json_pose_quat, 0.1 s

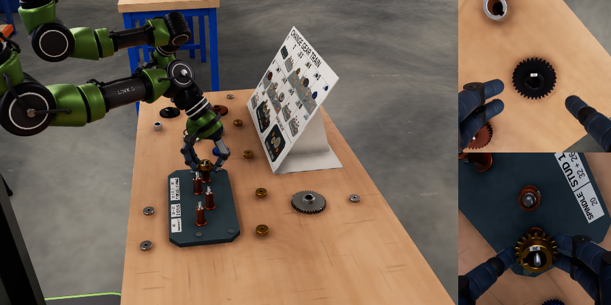R 493 4 61, -2 2 -100, -90 44 2, 34, tips 0 -26 145, 12 26 146, -12 25 146. L 393 418 77, 0 0 -100, -63 77 0, 63, tips 0 41 145, 12 -40 147, -12 -40 147. Base. Camera 469 -949 698, 7 84 -53, 99 -10 -2
{"right": {"position": [0.493, 0.004, 0.061], "rotation": [0.003, 0.531, -0.847, -0.012], "gripper": 0.034, "thumb": [0.000, -0.026, 0.145], "index": [0.012, 0.026, 0.146], "middle": [-0.012, 0.025, 0.146]}, "left": {"position": [0.393, 0.418, 0.077], "rotation": [0.001, 0.337, -0.941, 0.000], "gripper": 0.063, "thumb": [0.000, 0.041, 0.145], "index": [0.012, -0.040, 0.147], "middle": [-0.012, -0.040, 0.147]}, "base": [0.000, 0.000, 0.000]}

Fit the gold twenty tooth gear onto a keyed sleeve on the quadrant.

{"right": {"position": [0.493, 0.003, 0.059], "gripper": 0.020, "thumb": [0.000, -0.012, 0.141], "index": [0.012, 0.017, 0.144], "middle": [-0.012, 0.014, 0.144]}, "left": {"gripper": 0.064}}
